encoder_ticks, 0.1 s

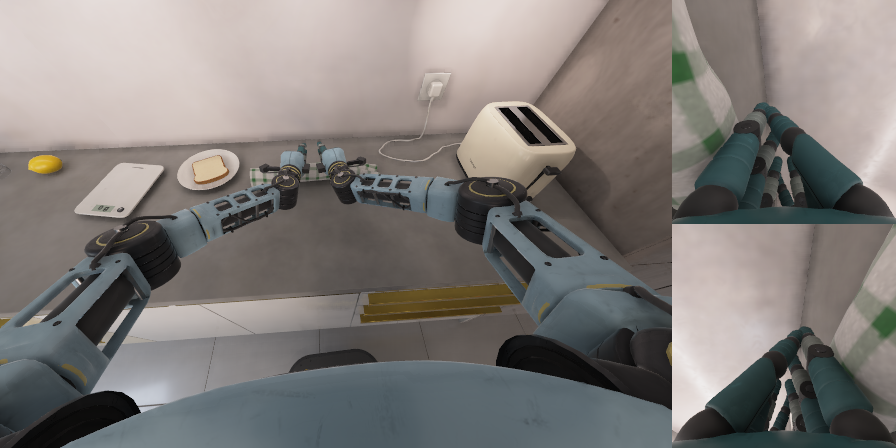R joints 69 17 -100 65 -20 -43 -70, 727 -47 80, 97 16 -19, -19 -4 -98, 0, tips 18 15 132, 19 23 141, -19 10 140, -19 -12 140. L joints 63 16 -89 65 -23 -42 -78, 728 44 80, 97 -14 -19, 19 -3 98, 0, tips 18 -15 131, 19 -23 141, -19 -10 139, -19 10 139. Torso joints 761. Base. Camera 122 -8 540, 56 -6 -83, -11 -99 0
2838,2237,916,2793,1824,1557,1249,0,18,15,132,19,23,141,-19,10,140,-19,-12,140,2767,2230,1037,2784,1789,1568,1159,0,18,-15,131,19,-23,141,-19,-10,139,-19,10,139,761,0,0,2048

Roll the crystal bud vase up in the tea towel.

2833,2206,920,2724,1808,1592,1269,0,18,36,118,19,-29,121,-19,10,139,-19,-12,140,2768,2200,1041,2715,1769,1603,1183,0,18,-33,119,19,29,121,-19,-10,140,-19,10,139,761,0,0,2048
